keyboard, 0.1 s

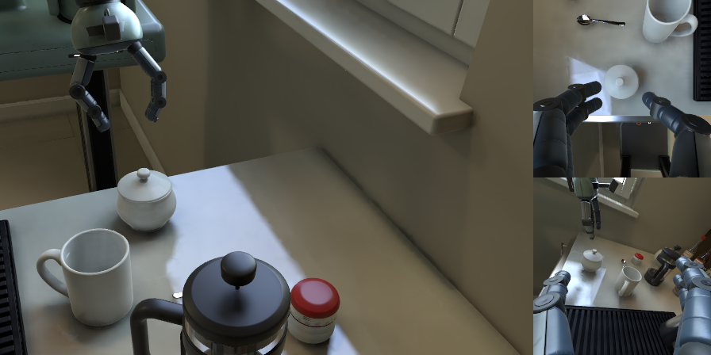R -388 328 507, 96 18 20, 26 -43 -87, 126, tips 0 -75 146, 12 74 147, -12 74 147. L -167 379 656, 22 93 -30, -93 11 -35, 50, tips 0 34 146, 12 -33 146, -12 -33 147. Camera 555, 4 58 81, 100 -7 0

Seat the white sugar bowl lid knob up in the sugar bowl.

L> a1 r1 w1
